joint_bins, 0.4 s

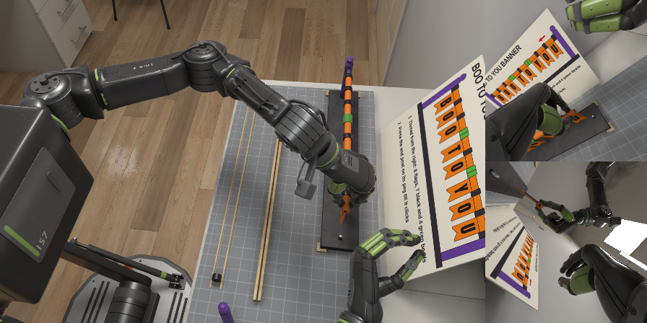R joints 71 9 -45 35 -31 54 5, 734 7 238, 83 55 12, -56 79 27, 6, tips 15 36 124, 21 58 125, 4 58 125, -13 58 122, -28 60 109. L joints 89 28 -78 76 59 -75 49, 647 141 134, 0 0 -100, -100 -1 0, 0, tips 16 -35 124, 17 -53 125, 7 -45 63, -10 -42 56, -22 -42 51. Torso joints 380. Base. Camera 561 -283 844, -16 57 -81, 98 17 -7

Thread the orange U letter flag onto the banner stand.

127 128 128 127 128 129 126 17 128 128 128 128 128 128 128 128 128 128 128 128 128 128 128 128 132 125 130 130 131 127 0 128 128 128 129 129 127 128 128 128 128 128 128 128 128 128 131 128 128 128
